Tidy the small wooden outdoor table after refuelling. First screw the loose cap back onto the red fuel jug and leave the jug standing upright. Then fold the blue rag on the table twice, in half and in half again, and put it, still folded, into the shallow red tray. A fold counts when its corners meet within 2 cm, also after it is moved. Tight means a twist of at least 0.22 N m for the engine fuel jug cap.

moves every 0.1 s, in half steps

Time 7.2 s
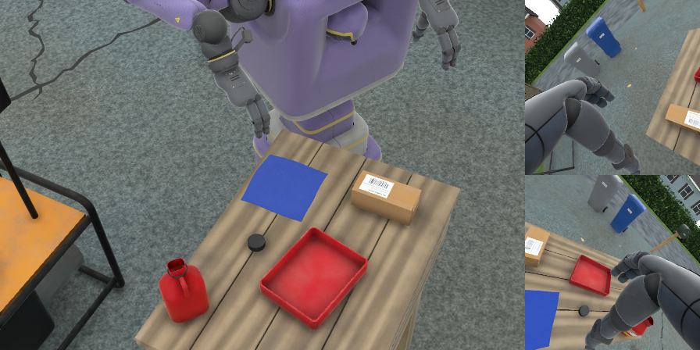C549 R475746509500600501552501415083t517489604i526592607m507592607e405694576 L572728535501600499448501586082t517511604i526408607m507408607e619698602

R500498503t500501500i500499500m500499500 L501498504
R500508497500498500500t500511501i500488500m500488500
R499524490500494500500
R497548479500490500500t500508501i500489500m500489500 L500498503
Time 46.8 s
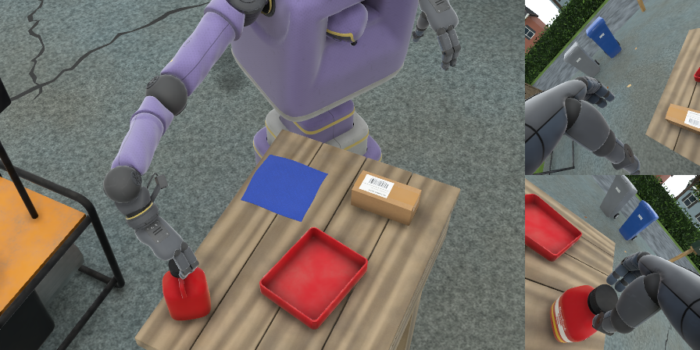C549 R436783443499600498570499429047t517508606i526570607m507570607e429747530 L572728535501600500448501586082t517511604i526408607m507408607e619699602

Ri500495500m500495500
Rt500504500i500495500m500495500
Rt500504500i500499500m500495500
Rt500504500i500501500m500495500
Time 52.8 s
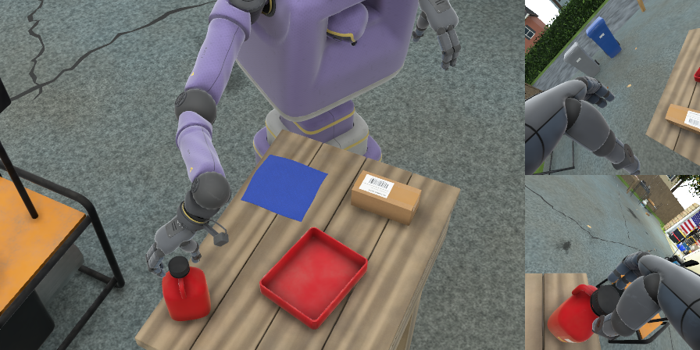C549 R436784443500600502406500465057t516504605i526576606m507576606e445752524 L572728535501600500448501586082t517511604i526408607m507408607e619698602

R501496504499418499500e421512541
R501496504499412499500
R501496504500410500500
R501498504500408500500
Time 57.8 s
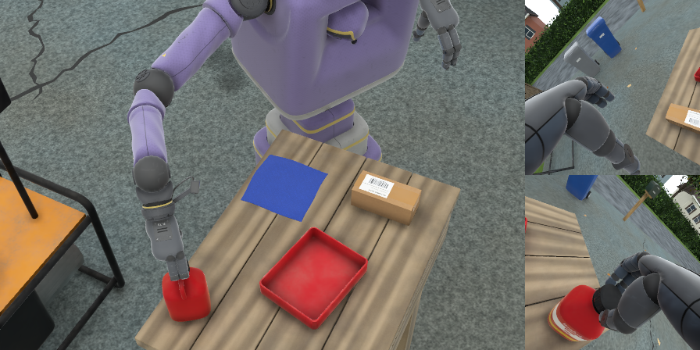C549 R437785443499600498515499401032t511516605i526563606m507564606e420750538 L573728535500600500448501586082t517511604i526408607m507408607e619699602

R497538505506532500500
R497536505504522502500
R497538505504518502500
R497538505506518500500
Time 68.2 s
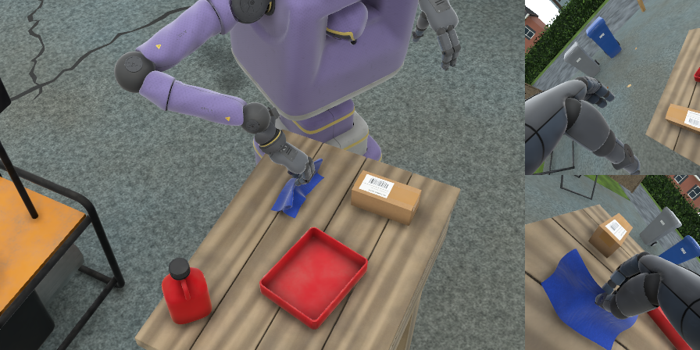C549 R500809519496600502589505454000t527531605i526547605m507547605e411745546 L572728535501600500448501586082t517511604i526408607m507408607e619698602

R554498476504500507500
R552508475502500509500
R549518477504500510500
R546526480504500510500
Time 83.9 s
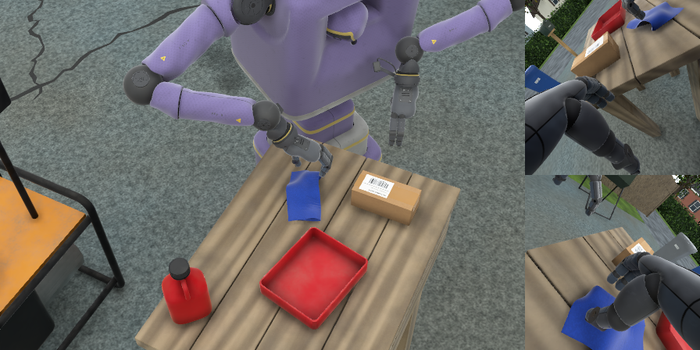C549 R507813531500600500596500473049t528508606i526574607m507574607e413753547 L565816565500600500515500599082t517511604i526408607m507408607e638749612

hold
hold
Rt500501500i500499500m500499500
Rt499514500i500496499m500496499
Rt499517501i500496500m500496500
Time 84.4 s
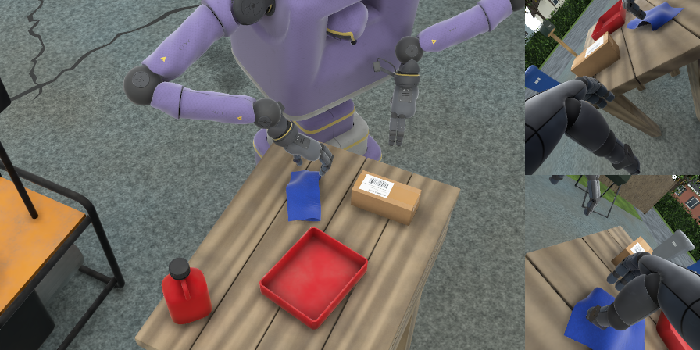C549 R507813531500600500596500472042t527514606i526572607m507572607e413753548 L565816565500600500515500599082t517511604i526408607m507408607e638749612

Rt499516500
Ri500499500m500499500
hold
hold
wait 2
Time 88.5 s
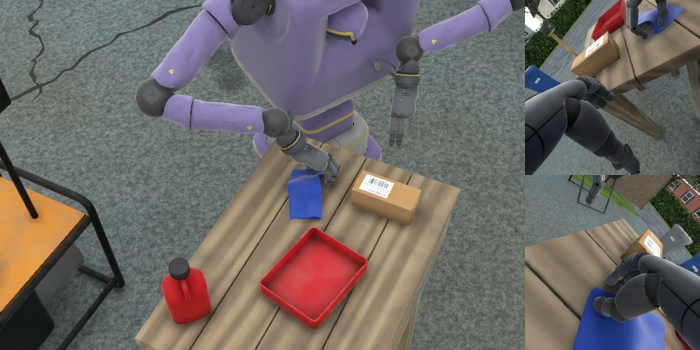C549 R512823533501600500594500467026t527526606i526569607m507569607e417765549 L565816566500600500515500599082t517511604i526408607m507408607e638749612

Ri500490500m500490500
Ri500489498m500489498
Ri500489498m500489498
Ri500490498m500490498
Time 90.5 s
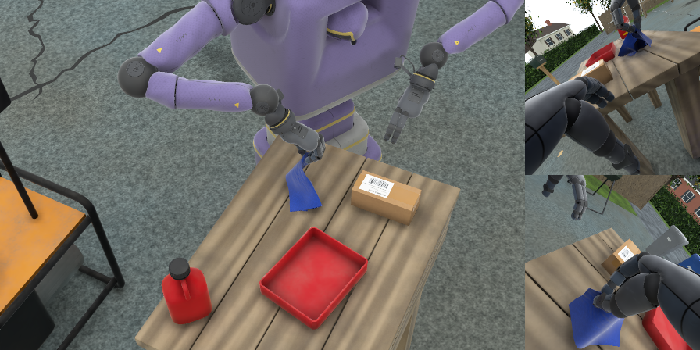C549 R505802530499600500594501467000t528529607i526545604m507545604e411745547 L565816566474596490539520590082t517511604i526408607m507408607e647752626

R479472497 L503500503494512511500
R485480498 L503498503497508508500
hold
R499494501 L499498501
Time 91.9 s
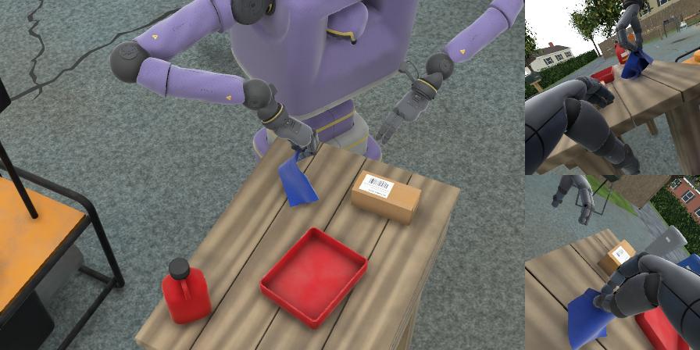C549 R502798529499600500594501467000t528529607i526545604m507545604e409737548 L558810557454588485542536583082t517511604i526408607m507408607e644755624

L446458436487508530500
L443464433487508530500
L442472431487508530500
L440482430487508530500
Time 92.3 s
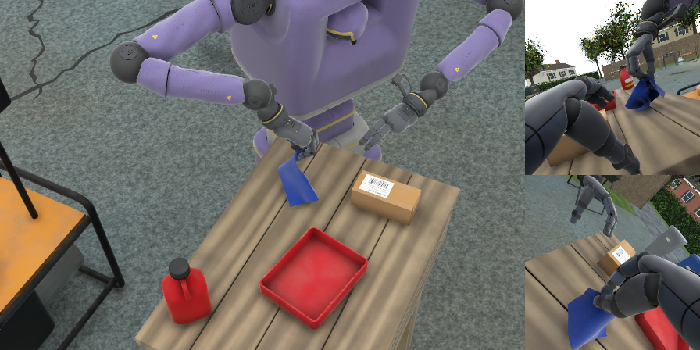C549 R502798529499600500594501467000t528529607i526545604m507545604e409737548 L545802542434573481537553576082t517511604i526408607m507408607e635763615

L442490429487508530500
L443498433487506530500
L447502437489506526500e406546463
L455506446490504522500e408534466
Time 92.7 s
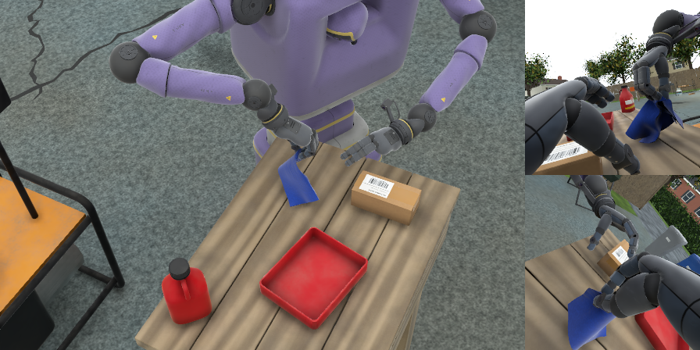C549 R502798529499600500594501467000t528529607i526545604m507545604e409737548 L532801526419555480528567569082t517511604i526408607m507408607e616773606

L464506457492504518500
L476504470494502514500
L484502482497500508500
L493500493498500504500
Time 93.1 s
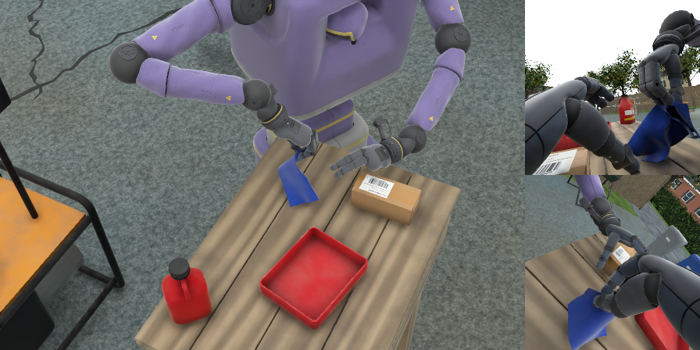C549 R502798529499600500594501467000t528529607i526545604m507545604e409737548 L525803519413545480523572565082t517511604i526408607m507408607e602775601

hold
L501498501
hold
L502496506
L512494516500500494500
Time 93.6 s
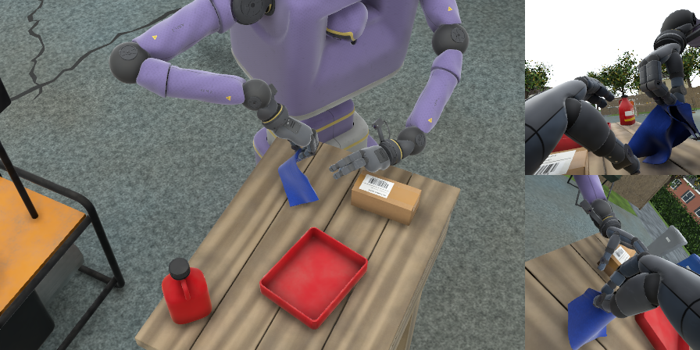C549 R502798529499600500594501467000t528529607i526545604m507545604e409737548 L525803518413545480522573565082t517511604i526408607m507408607e601775601

L524492527503500489500
L539488543504500483500
R504496504 L552486558505500479500
R515494508 L564488566507502475500
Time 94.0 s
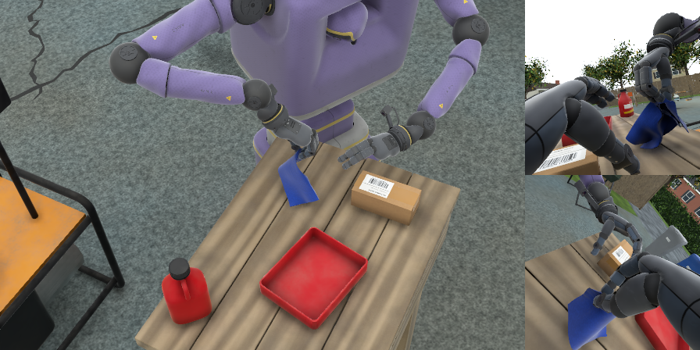C549 R502798530499600500594501467000t528529607i526545604m507545604e409737548 L533801527419555481530567567082t517511604i526408607m507408607e617772606

R529492512 L568492568507502472500
R543498515 L571494565509500471500
R549504516 L573498564510500472500
R549514516 L576504561509502474500
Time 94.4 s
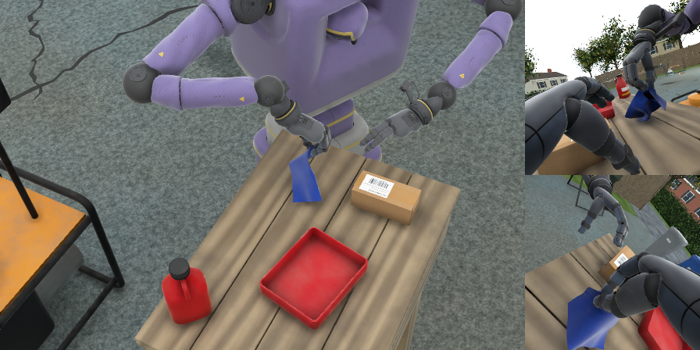C549 R511798532499600500594501467000t528529607i526545604m507545604e415752545 L549801541433573485544555571082t517511604i526408607m507408607e636757613

R546522515 L577510557507502472500
R540530515 L579512553507502472500
R536536513 L578514548509502474500
R535538512 L571516544507502475500
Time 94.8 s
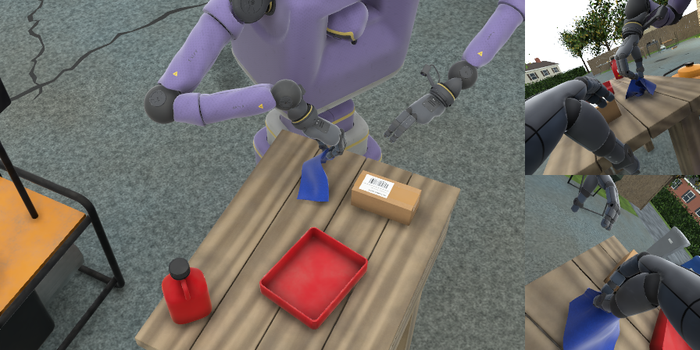C549 R520805534499600500594501467000t528529607i526545604m507545604e424767544 L567805552449585490554541574082t517511604i526408607m507408607e645741620

R535540512 L561514539507500478500
R532540512 L551510533505500482500
R531540510 L541508525505502485500
R531538510 L530506519503502489500
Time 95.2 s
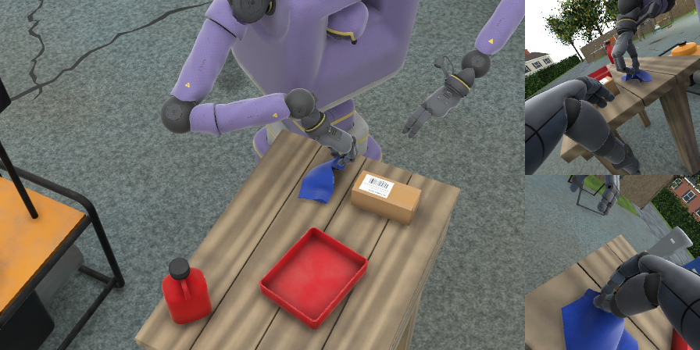C549 R527814537499600500594501467000t528529607i526545604m507545604e431777546 L579808559462592494559529575082t517511604i526408607m507408607e648731624

R531534510 L518502514502500493500
R524526508 L509500508502500496500
R514516506
R505506503 L499498501
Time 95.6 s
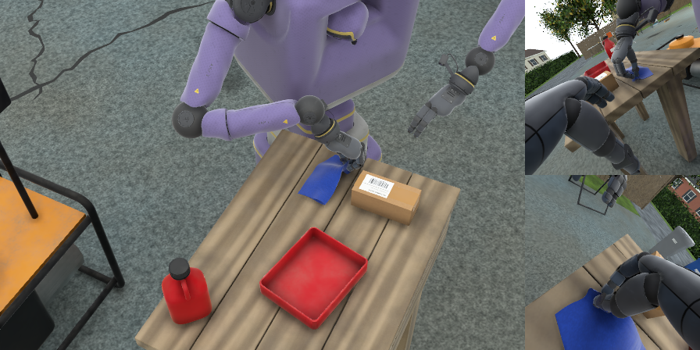C549 R532820538499600500594501467000t528529607i526545604m507545604e436782547 L582809561465594495560526575082t517511604i526408607m507408607e648729624

hold
R500498503
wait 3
Rt500490499i500509502m500509502
Rt501486500
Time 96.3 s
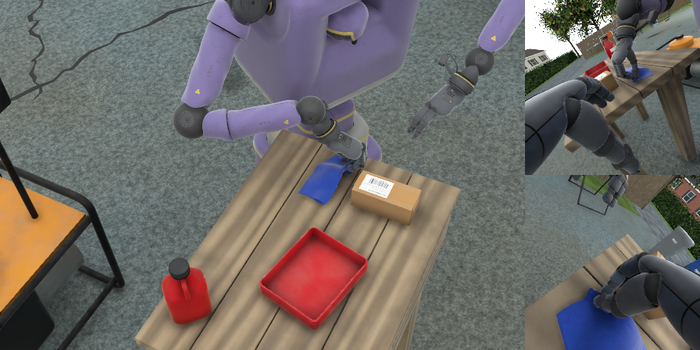C549 R533821538499600500594501467002t528528606i526545604m507545604e437783547 L582809561465594495560526575082t517511604i526408607m507408607e648729624

Rt501485500i500510502m500510502
Rt500484499i500510501m500510501
Ri500510501m500510501
Ri500510500m500510500
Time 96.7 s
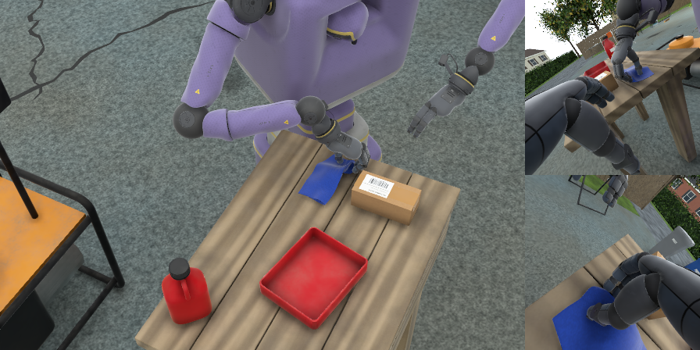C549 R533821538499600500594501467033t528510606i526559606m507559606e437783547 L582809561465594495560526575082t517511604i526408607m507408607e648729624

Ri500510500m500510500
Ri500510500m500510500
Ri500508500m500508500
hold
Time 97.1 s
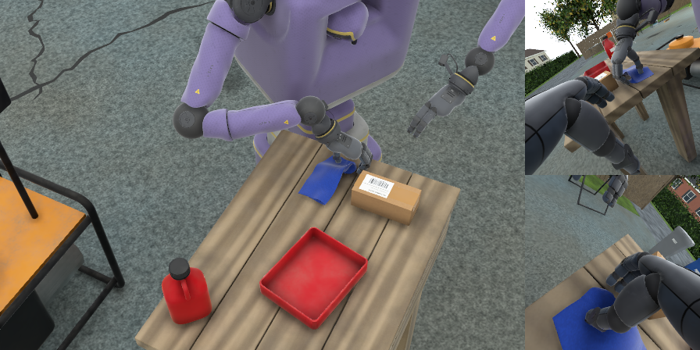C549 R533821538499600500594501467047t528507605i526570607m507570607e437783547 L582809561465594495560526575082t517511604i526408607m507408607e648729624

hold
hold
R499482501
R496466498500498500500
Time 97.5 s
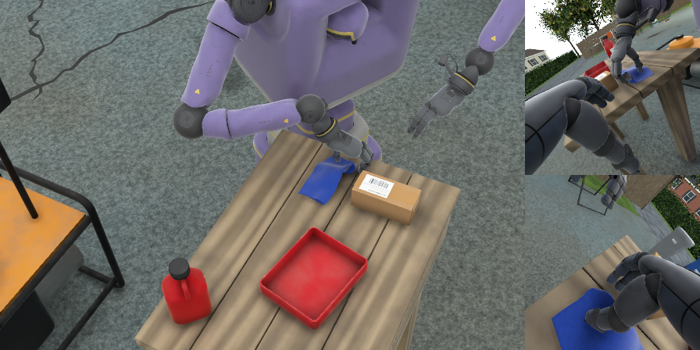C549 R533818538499600500594501467050t528507605i526572606m507572606e437782547 L582809561465594495560526575082t517511604i526408607m507408607e648729624

R490464495500484500500
R485468492500468500500
R480476486500452500500
R474484483500440500500
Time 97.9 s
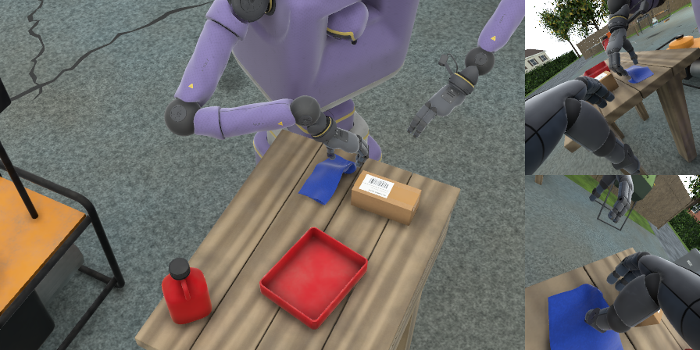C549 R529813535499600500600501495050t528507605i526572606m507572606e433775542 L582809561465594495560526575082t517511604i526408607m507408607e648729624

R471486480500436500500
R471488483500434500500
R471490483500436500500
R473490484499440499500
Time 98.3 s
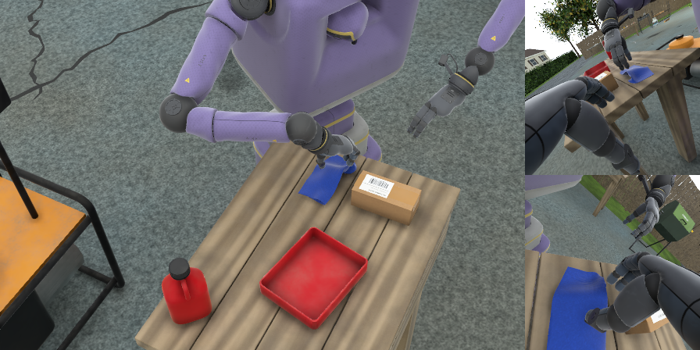C549 R523811531500600500591500541050t528507605i526572606m507572606e432767537 L582809561465594495560526575082t517511604i526408607m507408607e648729624

R477490486499446499500
R479490489499452501500
R484492491499460501500
R486494494500468500500
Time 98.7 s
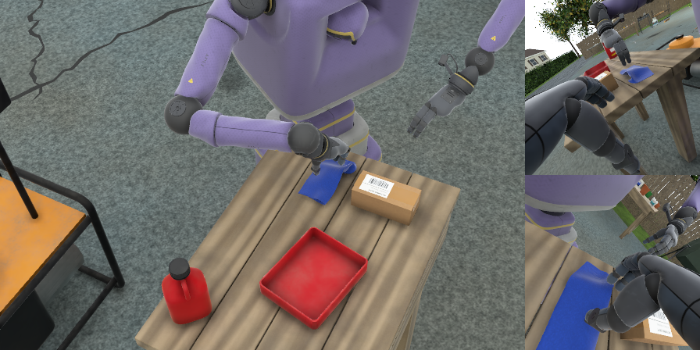C549 R518809528500600499572500569050t528507605i526572606m507572606e435766535 L582809561465594495560526575082t517511604i526408607m507408607e648729624

R489494497500476500500
R493496498500484500500
R497498500
hold
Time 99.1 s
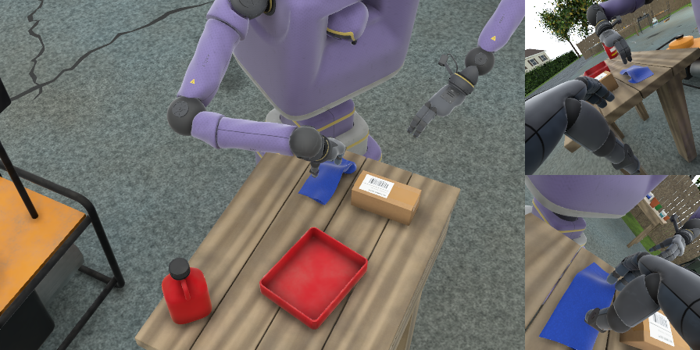C549 R517809527500600500565500576050t528507605i526572606m507572606e437766534 L582809561465594495560526575082t517511604i526408607m507408607e648729624

R499496501499500501500
hold
R500500503
R504518507500496500500
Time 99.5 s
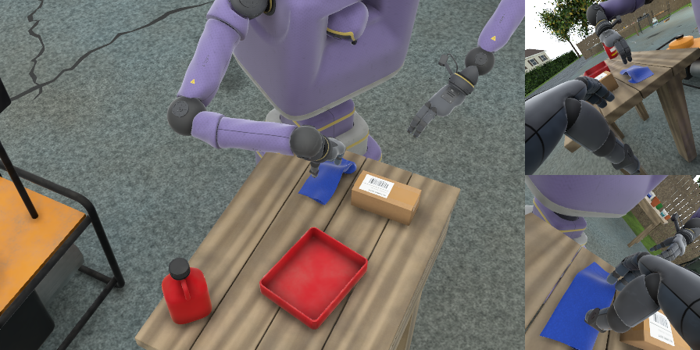C549 R517810527500600499565501576050t528507605i526572606m507572606e437766534 L582809561465594495560526575082t517511604i526408607m507408607e648729624

R505536512500490500500
R506546513500488500500
R508548515500486500500
R505542512500488500500
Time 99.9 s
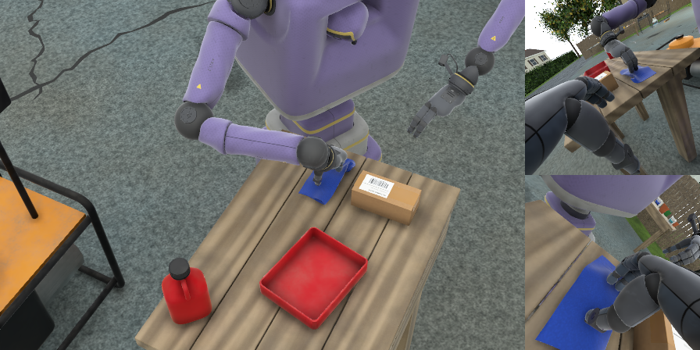C549 R519820530500600500557500582050t528507605i526572606m507572606e441770534 L582809561465594495560526575082t517511604i526408607m507408607e648729624

R502530509
R501516507500498500500
R501508504
R500506503
R499504501499500501500
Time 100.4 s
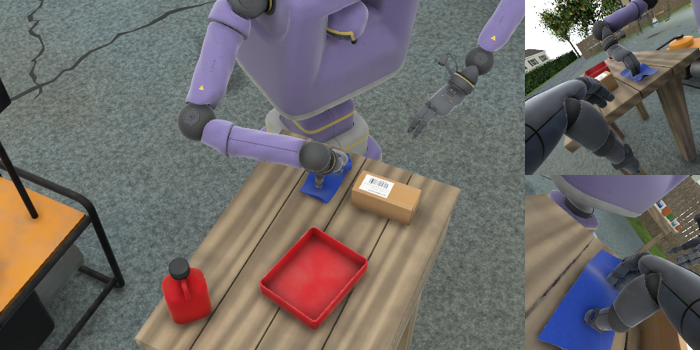C549 R519823530501600500555500583049t528507605i526571606m507571606e442772535 L582809561465594495560526575082t517511604i526408607m507408607e648729624

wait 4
Rt499515501i500491501m500491501
Rt497516502i500492502m500492502
Rt498516501i500492501m500492501
R497506503t499518499i500491500m500491500
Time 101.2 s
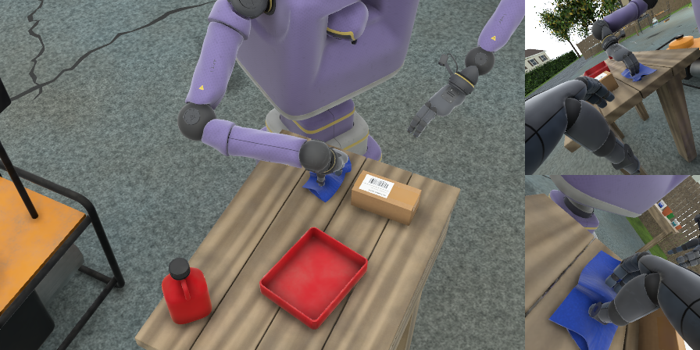C549 R519822530501600499555500583033t527517607i526565608m507565608e442772535 L582809561465594495560526575082t517511604i526408607m507408607e648729624

Rt500518498i500490499m500490499
Ri500490499m500490499
Ri500490499m500490499
Ri500490499m500490499
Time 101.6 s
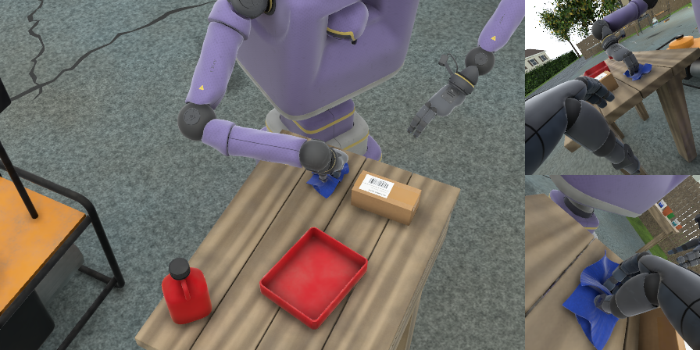C549 R519822530500600499555500583011t527530606i526557607m507557607e442772535 L582809561465594495560526575082t517511604i526408607m507408607e648729624

Ri500490498m500490498
Ri500490498m500490498
hold
hold
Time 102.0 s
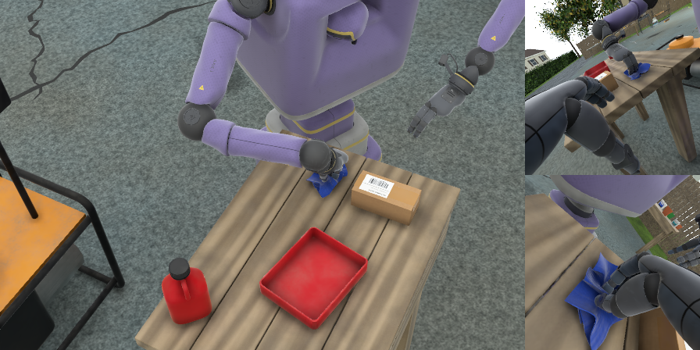C549 R519822530500600499555500583003t527530606i526549606m507549606e442772535 L582809561465594495560526575082t517511604i526408607m507408607e648729624

Rm500496498
hold
Rt500494500i500507500m500507500
Rt501487500
Rt502480501i500509501m500509501
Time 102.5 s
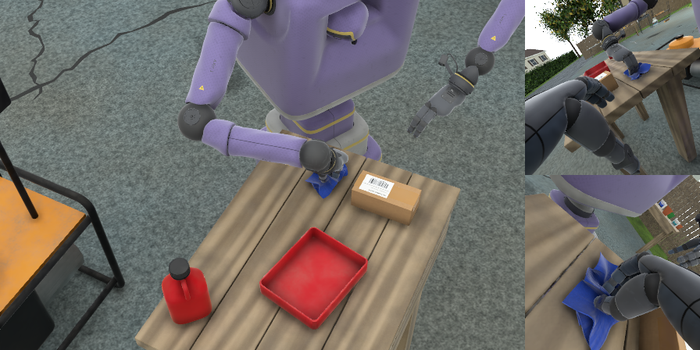C549 R519822530500600499555501583012t527525606i526553606m507553606e442772535 L582809561465594495560526575082t517511604i526408607m507408607e648729624

Rt502478501i500511502m500511502
Rt500478499i500511501m500511501
Ri500511501m500511501
Ri500511501m500511501
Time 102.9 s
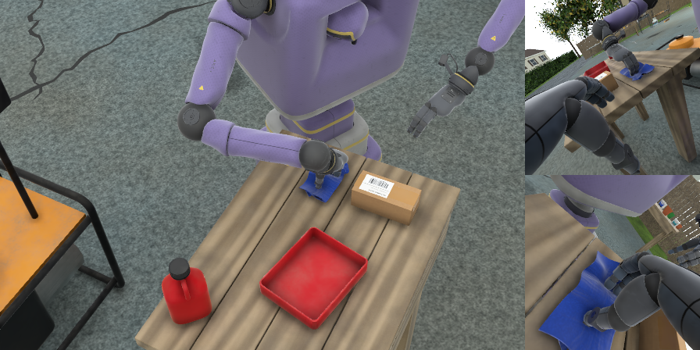C549 R519822530500600499555501583042t528504606i526562607m507562607e442772535 L582809561465594495560526575082t517511604i526408607m507408607e648729624

Ri500512501m500512501
Ri500512501m500512501
Ri500512500m500512500
Ri500511500m500511500
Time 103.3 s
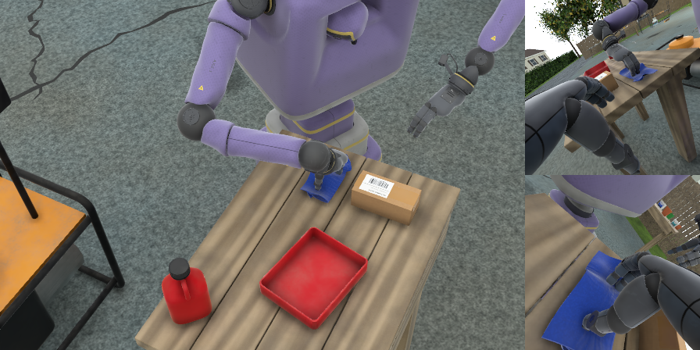C549 R519822530501600499555500583055t528501605i526572607m507572607e442772535 L582809561465594495560526575082t517511604i526408607m507408607e648729624

hold
hold
hold
hold
R503486503500500503500
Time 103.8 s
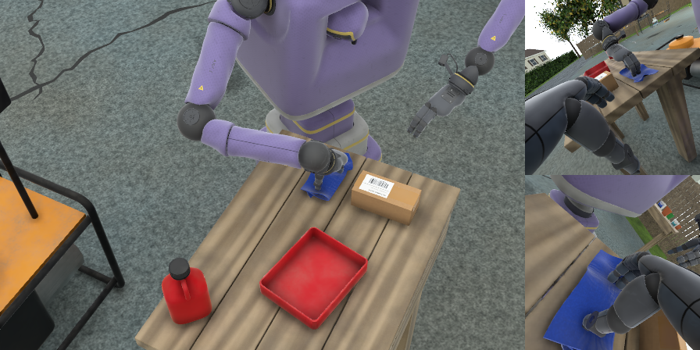C549 R519822530501600500556500583060t527501605i526577607m507576607e442772535 L582809561465594495560526575082t517511604i526408607m507408607e648729624

R508470500
R519464497
R524466497501500501500
R521476497
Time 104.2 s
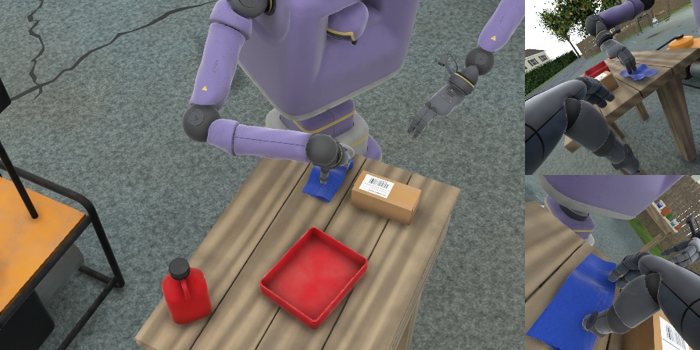C549 R523816529499600500555500583062t528501605i526579607m507579607e445771533 L582809561465594495560526575082t517511604i526408607m507408607e648729624

R511488498
hold
hold
R501496501
R506496500499500499500
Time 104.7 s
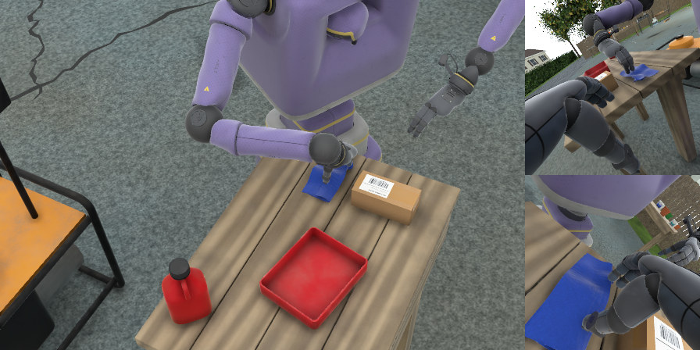C549 R524815529499600500555500583062t528501605i526579607m507579607e447771532 L582809561465594495560526575082t517511604i526408607m507408607e648729624

R506496500
hold
hold
R500498503
R504508502501500499500
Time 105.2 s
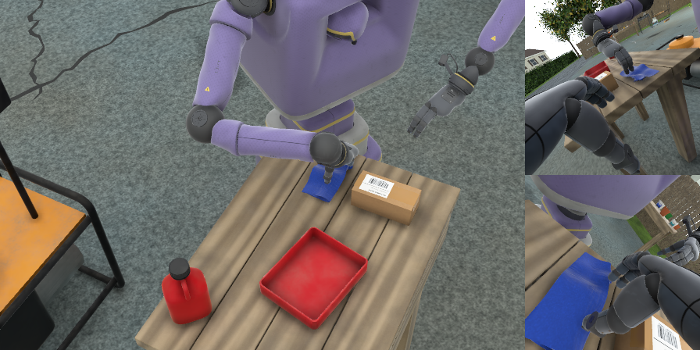C549 R525815529500600500555500583062t528501605i526579607m507579607e447771532 L582809561465594495560526575082t517511604i526408607m507408607e648729624

R510522499503500497500
R510530499503500497500
R504532502
R500522503
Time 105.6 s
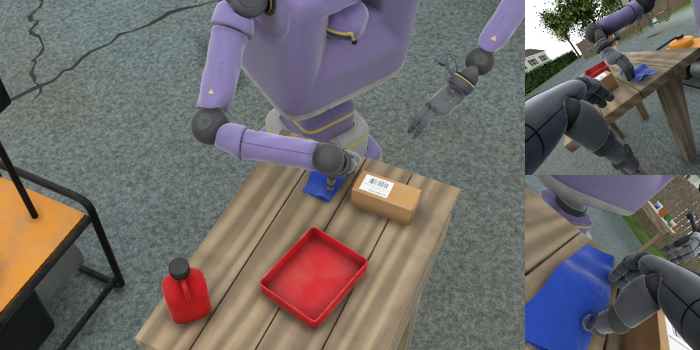C549 R527822529501600502555498583062t528501605i526579607m507579607e449774533 L582809561465594495560526575082t517511604i526408607m507408607e648729624

R500510503
R499504501
hold
R499502501
